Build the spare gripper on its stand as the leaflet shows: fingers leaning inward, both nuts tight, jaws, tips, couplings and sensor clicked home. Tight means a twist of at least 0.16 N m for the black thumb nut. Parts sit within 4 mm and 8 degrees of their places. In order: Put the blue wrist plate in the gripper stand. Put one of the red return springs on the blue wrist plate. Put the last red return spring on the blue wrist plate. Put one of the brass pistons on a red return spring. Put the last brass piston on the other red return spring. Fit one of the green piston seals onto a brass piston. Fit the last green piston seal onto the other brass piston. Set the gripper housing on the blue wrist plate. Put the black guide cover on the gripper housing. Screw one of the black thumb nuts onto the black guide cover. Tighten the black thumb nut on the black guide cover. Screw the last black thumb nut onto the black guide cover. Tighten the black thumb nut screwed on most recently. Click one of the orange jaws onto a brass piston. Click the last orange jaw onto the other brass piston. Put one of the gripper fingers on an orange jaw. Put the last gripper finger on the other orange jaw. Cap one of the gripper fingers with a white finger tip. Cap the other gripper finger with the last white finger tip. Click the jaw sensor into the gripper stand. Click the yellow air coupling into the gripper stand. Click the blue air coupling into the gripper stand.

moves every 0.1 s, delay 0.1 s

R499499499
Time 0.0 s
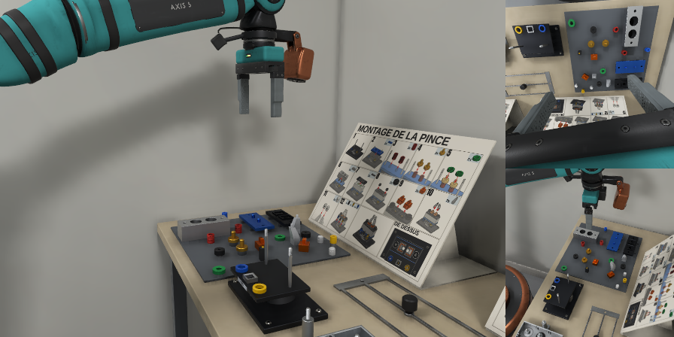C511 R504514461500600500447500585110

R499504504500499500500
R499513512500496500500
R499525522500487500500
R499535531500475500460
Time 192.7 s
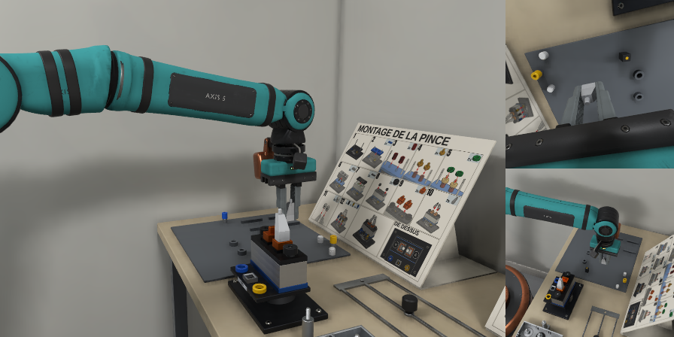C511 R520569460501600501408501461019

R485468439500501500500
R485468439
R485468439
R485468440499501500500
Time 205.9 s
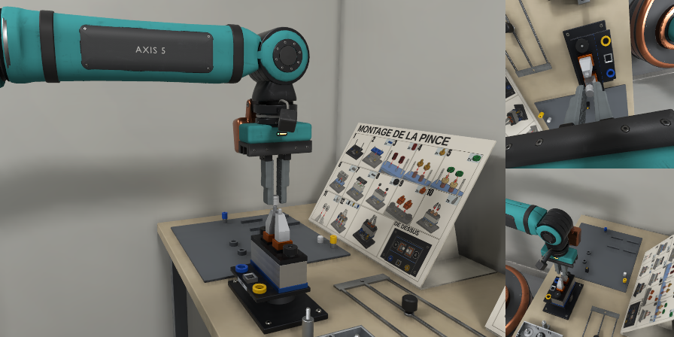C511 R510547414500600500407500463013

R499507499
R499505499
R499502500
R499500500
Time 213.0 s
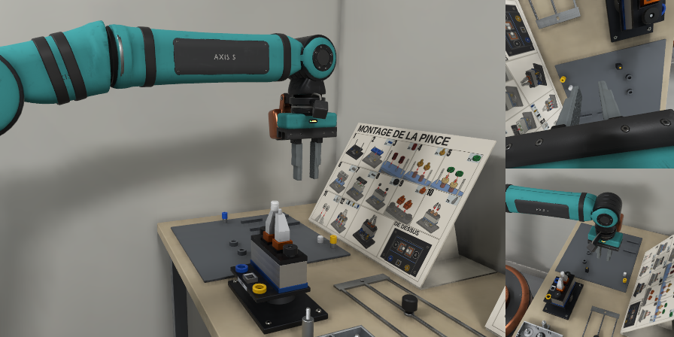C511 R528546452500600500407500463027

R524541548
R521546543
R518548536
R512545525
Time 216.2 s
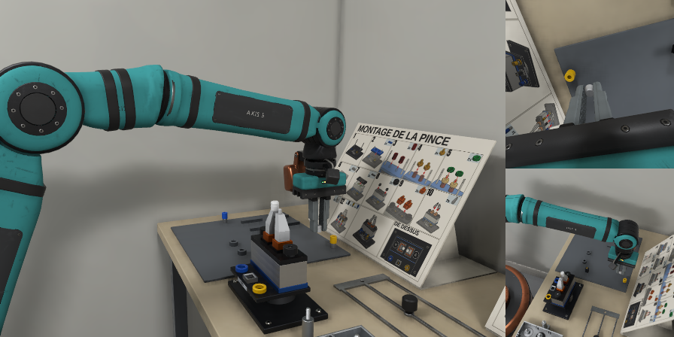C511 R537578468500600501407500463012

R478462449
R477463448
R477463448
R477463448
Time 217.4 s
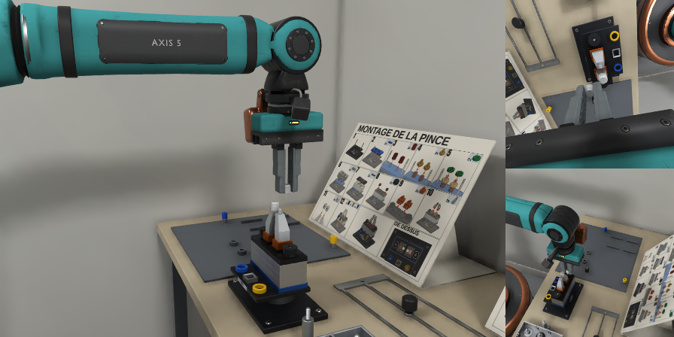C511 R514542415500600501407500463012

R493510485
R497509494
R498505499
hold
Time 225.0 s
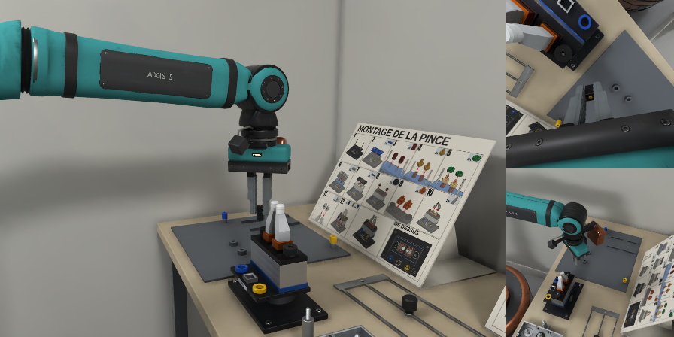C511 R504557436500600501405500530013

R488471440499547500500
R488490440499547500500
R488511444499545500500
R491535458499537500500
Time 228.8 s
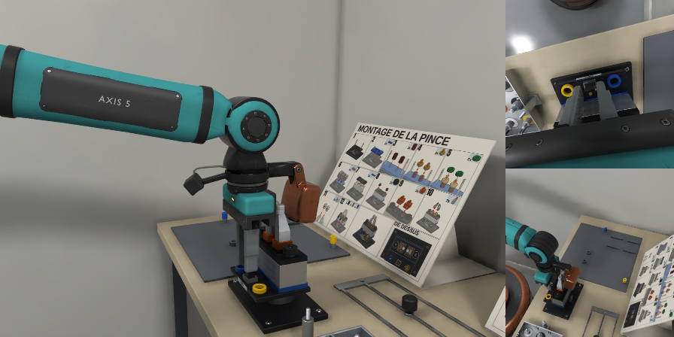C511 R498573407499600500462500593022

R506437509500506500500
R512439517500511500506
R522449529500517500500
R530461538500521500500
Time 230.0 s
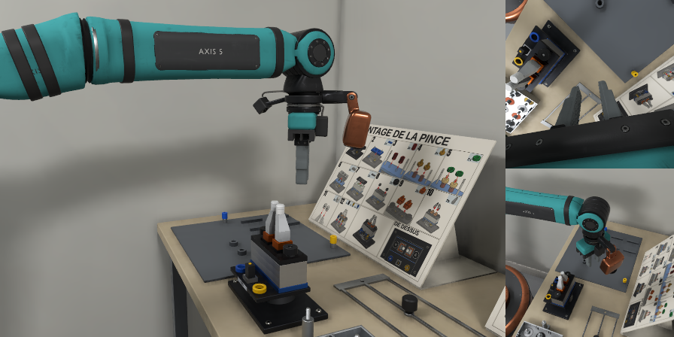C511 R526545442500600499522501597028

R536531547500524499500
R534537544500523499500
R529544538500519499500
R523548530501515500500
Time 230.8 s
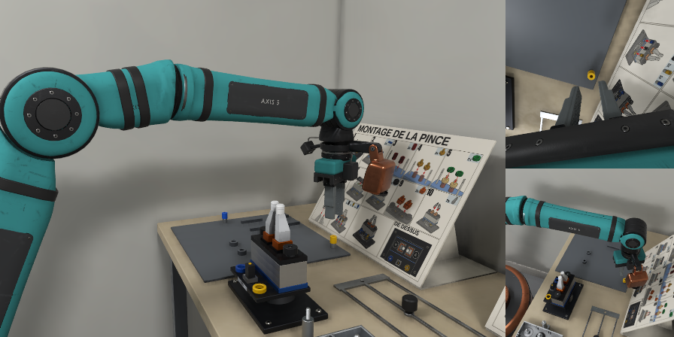C511 R546570466499600500561500579028

hold
hold
hold
R499512500
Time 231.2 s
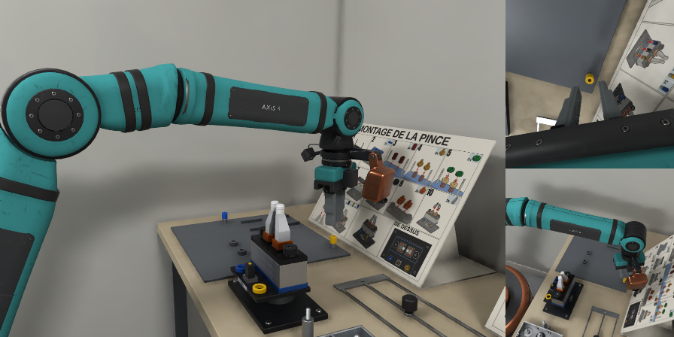C511 R546574467500600500561500579028

R499524500
R499531500
R499527500
R499516500
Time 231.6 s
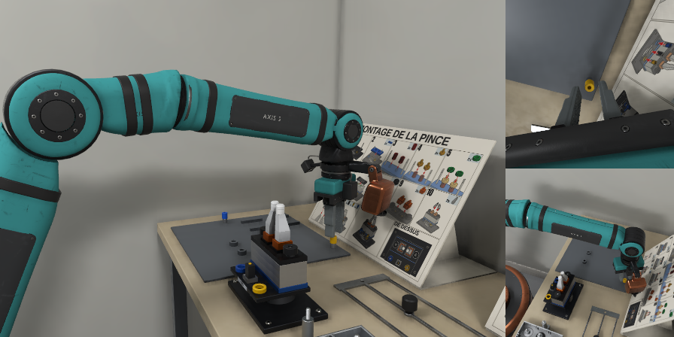C511 R546582467500600500561500579028

hold
hold
hold
R499499499500501499472
hold
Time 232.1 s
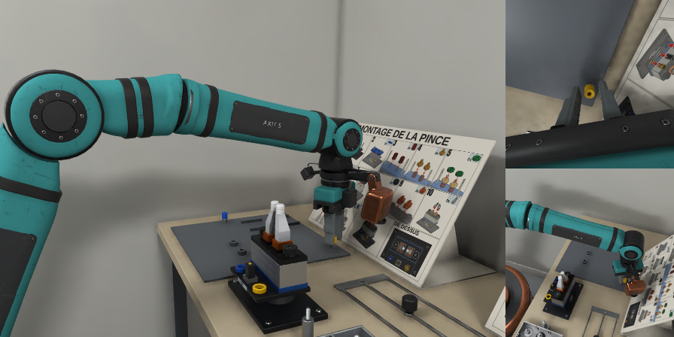C511 R546585467500600500561500579028

hold
R499499500500500500500
hold
hold
R499487499
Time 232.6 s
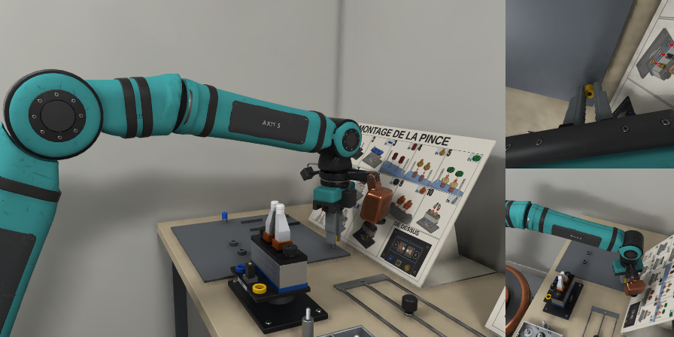C511 R546585467500600500562500579013

R498474497500499500500
R494457491500496500500
R490446484500494500500
R485441476500489500500
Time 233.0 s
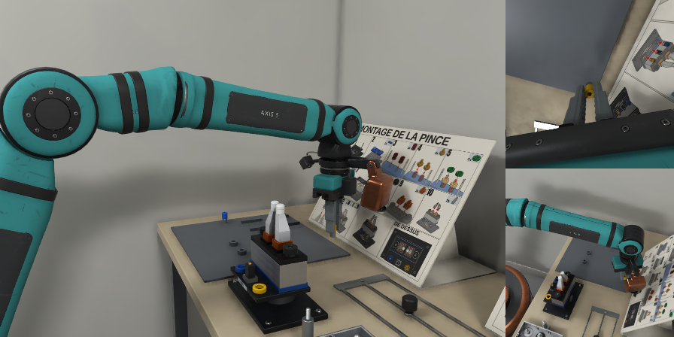C511 R545576466500600500560500580013

R480442469500486500500
R476446462500483500500
R473450457500481500500
R471455453500480500500
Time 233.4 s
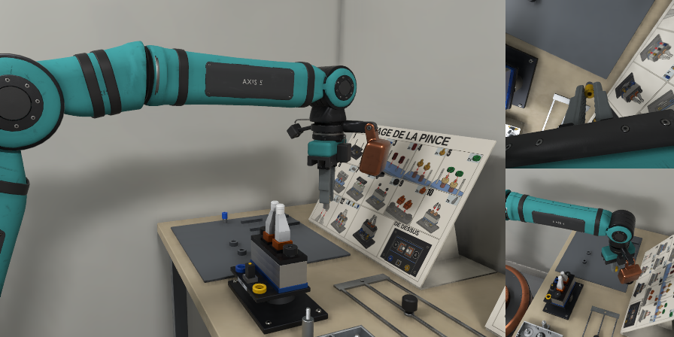C511 R538557455500600501545499589013

R469458451499480500500
R468461449499480500500
R467465448499480500500
R466468446500480500500
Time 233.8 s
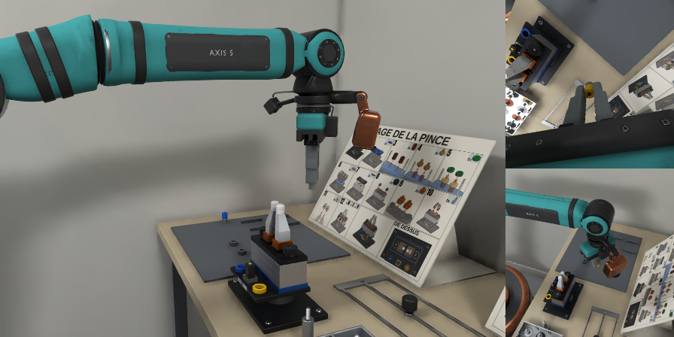C511 R528543438500600500523500597013

R465473445500480500500
R464481443500480500500
R464491442499480500500
R465508445499480500500
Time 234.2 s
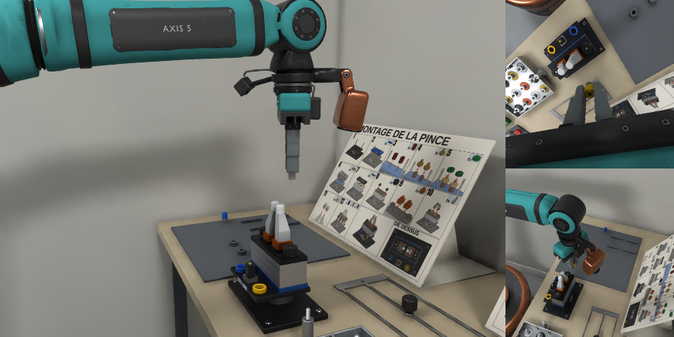C511 R516535419501600501499499600013

R468525450499481500500
R474543459499481501500
R480554469499482500500
R486561480500485500500
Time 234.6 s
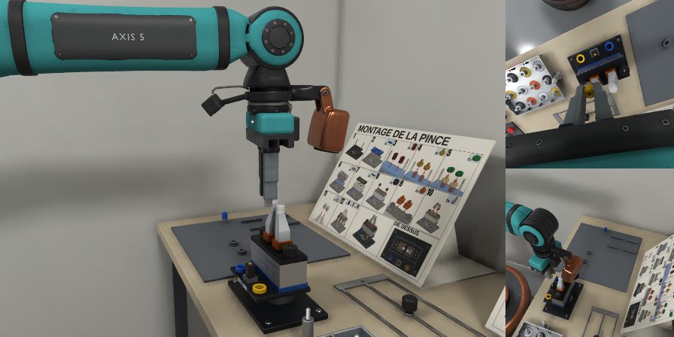C511 R506544403500600500475500597013

R491562487500489500500
R494554493500493500500
R497542497
R498526499
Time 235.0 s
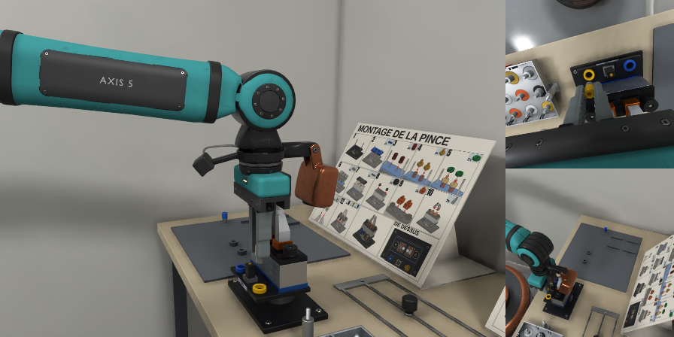C511 R504563398499600500464500593013

R499514499
R499506499
R499503500
hold
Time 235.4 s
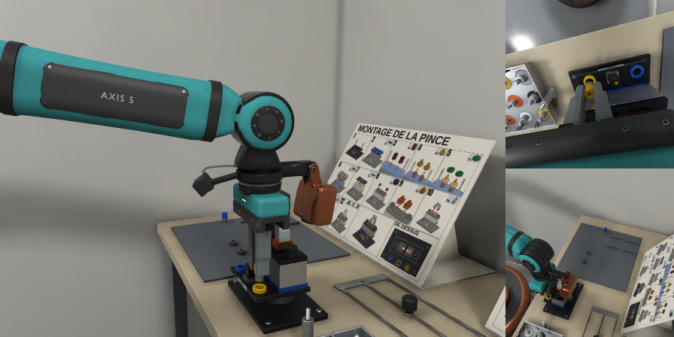C511 R503571398500600500463500593013

hold
hold
R499503499
R499507499
R499510500
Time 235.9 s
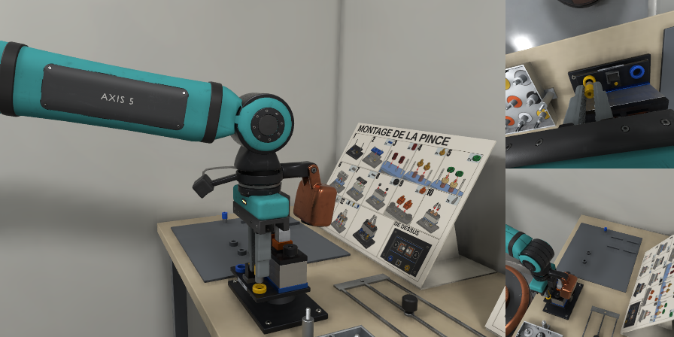C511 R503571398500600500463500593013

R499510500
R499510500
R499511500
hold
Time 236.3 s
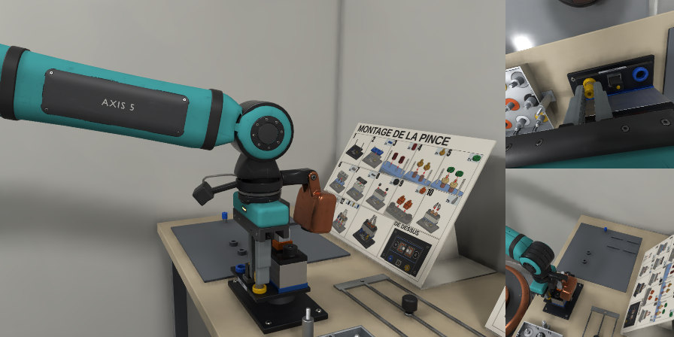C511 R503574398500600500463500593013

hold
R499506500
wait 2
R499502500
R499498500
R499497500
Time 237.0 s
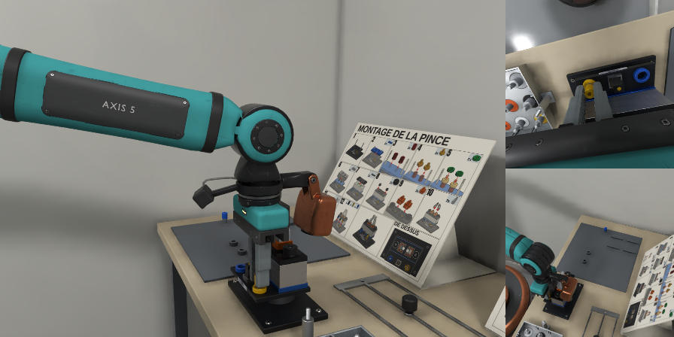C511 R503575398500600500463500593013

hold
hold
R499497500500500500515
R499497500500500500510
hold
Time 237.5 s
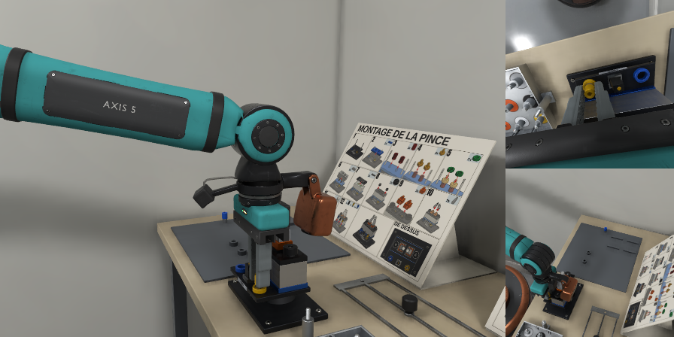C511 R503575398499600500463500593024

hold
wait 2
R499488500
R499475501
R497459509
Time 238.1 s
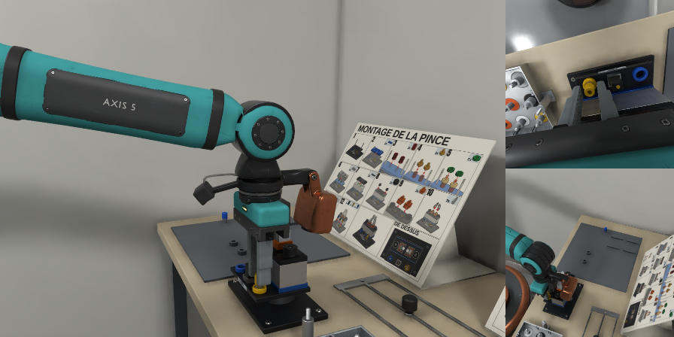C511 R503573398499600500463500593023

R495451520500500500505
R492454535
R490462548
R488474557
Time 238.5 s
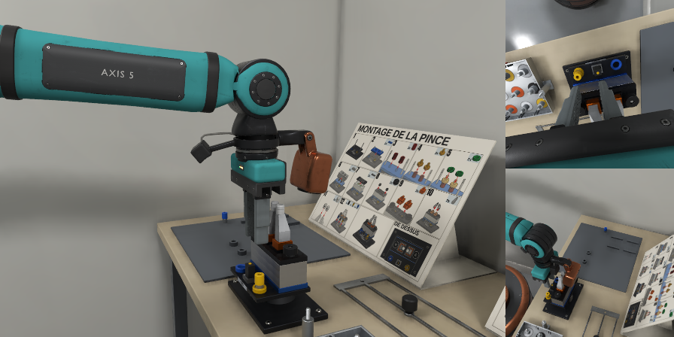C511 R502558406500600500463500593028

R487483562
R487490564
R486496565
R486500566
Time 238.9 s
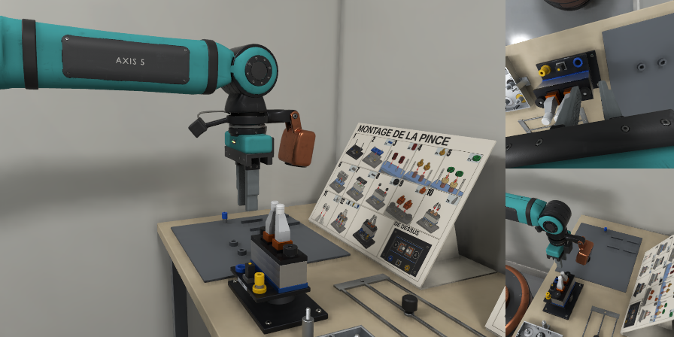C511 R498552427500600499463501593028

R486504566501500500500
R487506566
R487507566
R487509565
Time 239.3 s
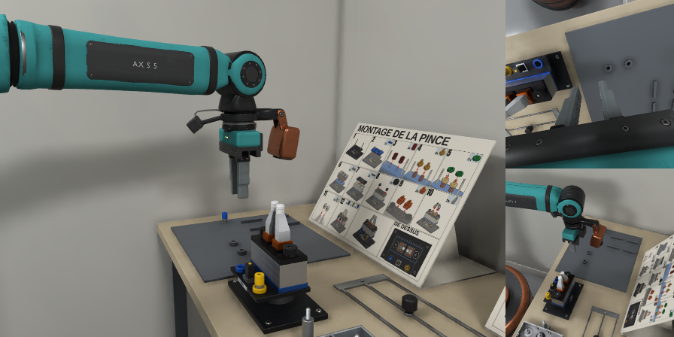C511 R494553449500600499463501593028

R486509565
R486510565
R487509565
R487510565
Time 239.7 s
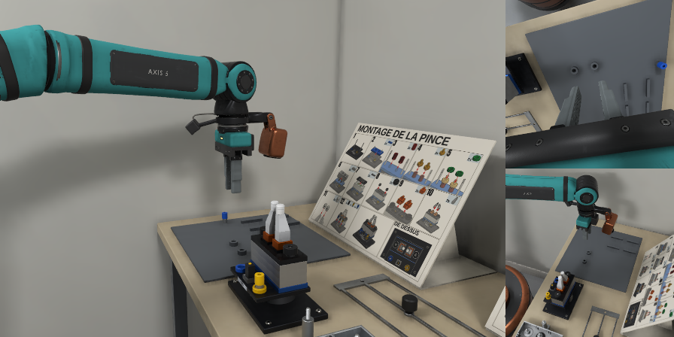C511 R489556472500600499463501593028

R487511565
R487513564
R487516563
R488523558
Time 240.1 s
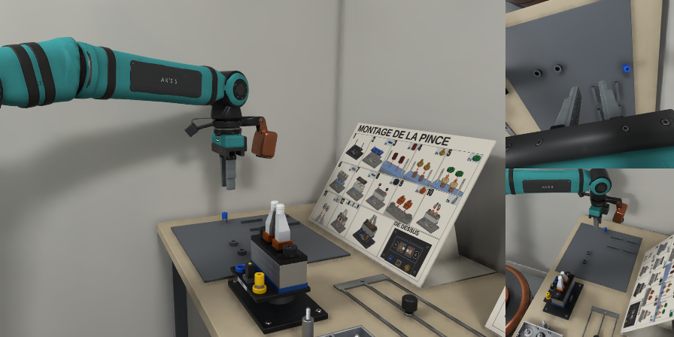C511 R485561494500600499463501593028

R489530552
R493531537
R496528521
R498518508
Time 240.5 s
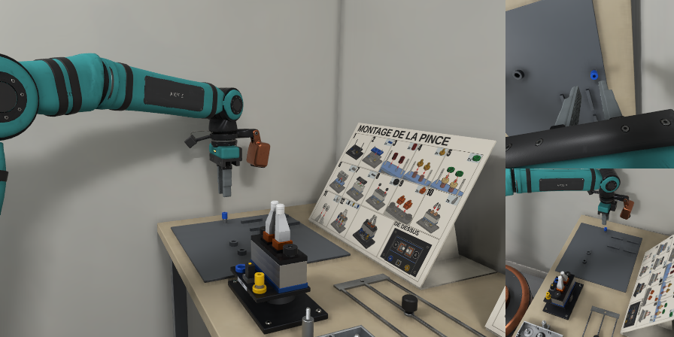C511 R482571511500600499463501593028

hold
hold
hold
hold
hold
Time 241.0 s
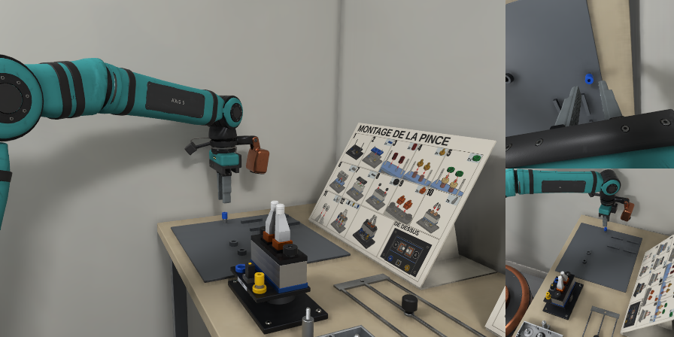C511 R482574513500600500463500593028

hold
R500499498
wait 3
R500512498500500499500
R500524498
R500530499
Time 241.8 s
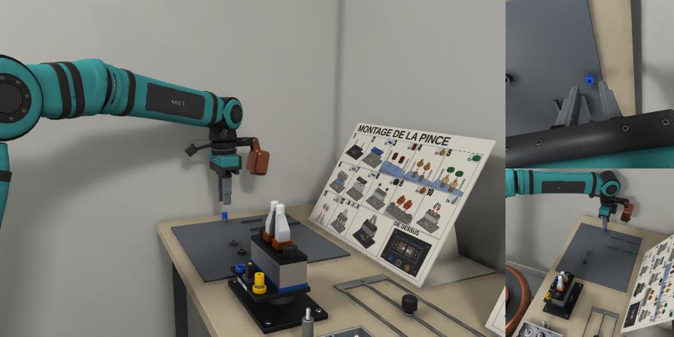C511 R482575512500600500463500593028

R500526499
R499517499
hold
hold
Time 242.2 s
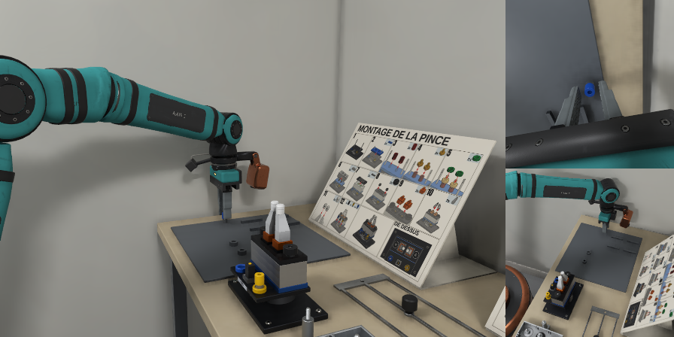C511 R482585512500600500463500593028

hold
R500498498500500500472
hold
hold
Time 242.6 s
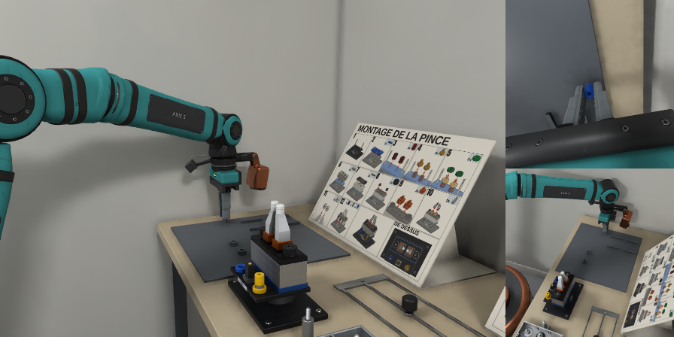C511 R482585512501600500463500593013

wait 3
R500489497
R501479493
R503468480
R505463465
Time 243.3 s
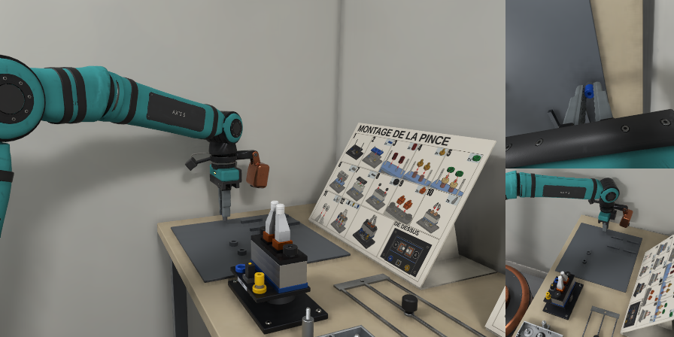C511 R482583512500600500463500593013

R506465451
R507470443
R508477439
R509481437
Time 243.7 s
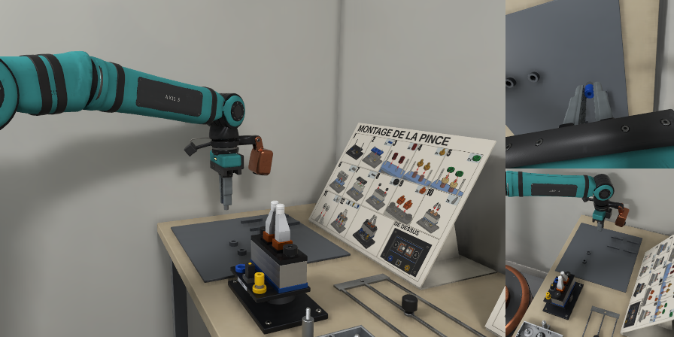C511 R484571497500600500463500593013

R509484436
R509485435
R509485435
R509485436
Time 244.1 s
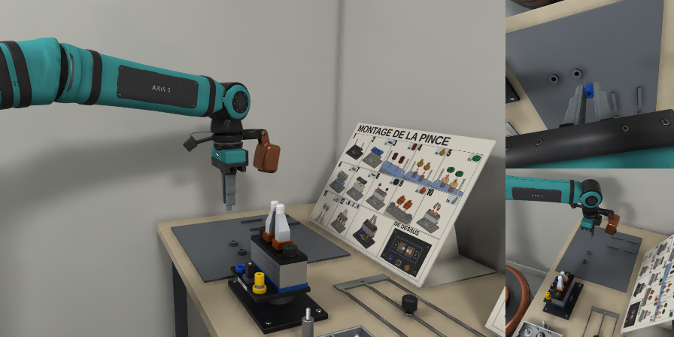C511 R487566476500600500463500593013

R509486436
R509487436
R508488435
R508490435
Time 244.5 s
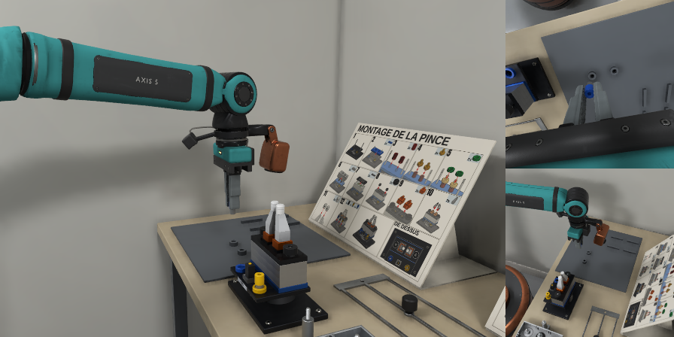C511 R491561454500600501463500593013

R509493434
R509499435
R509509439
R507520446
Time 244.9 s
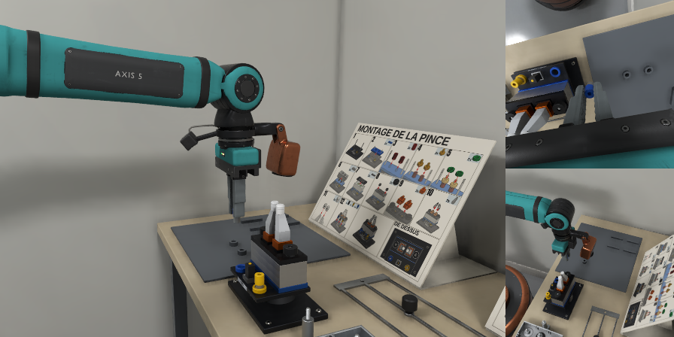C511 R493559435500600501463500593013

R505526462
R503526477
R501520490
R500512497
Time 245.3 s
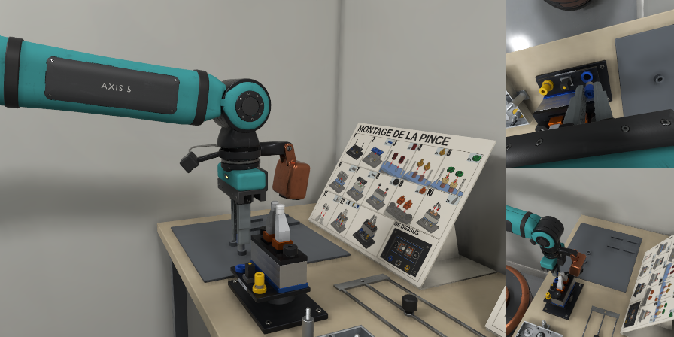C511 R496566418500600500463500593013

R499507499
hold
hold
hold
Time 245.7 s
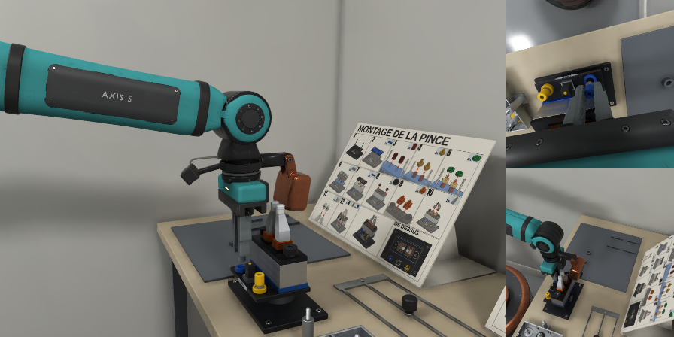C511 R496571416500600500463500593013

hold
hold
R499499500
R499499501
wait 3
R499504499
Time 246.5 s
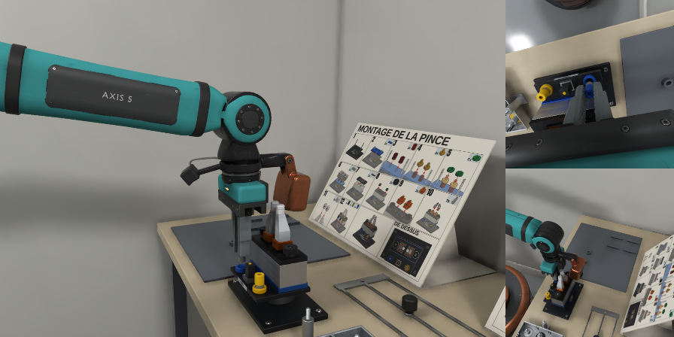C511 R496571417500600500463500593013

R498509499500500501500
R498511500
R499511500
R499510500
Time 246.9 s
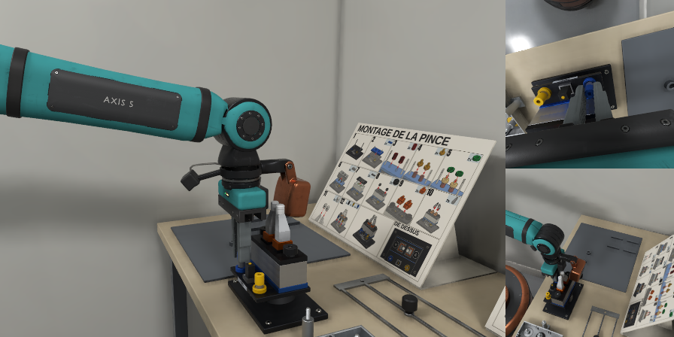C511 R496574416500600500463500593013

R499511500
hold
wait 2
R499502500
R499498500
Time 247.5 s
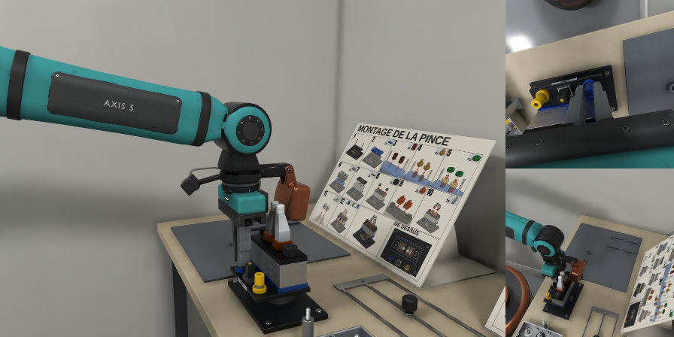C511 R496575416500600500463500593013

R499497500
hold
hold
R499497500501500500514
R499497500501500500510
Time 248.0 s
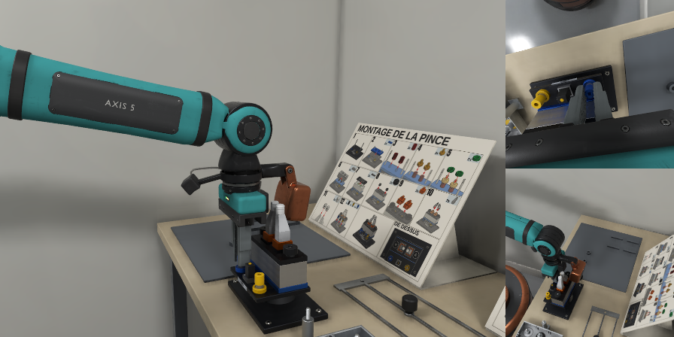C511 R496575416499600500463500593013

hold
hold
hold
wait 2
R499489500
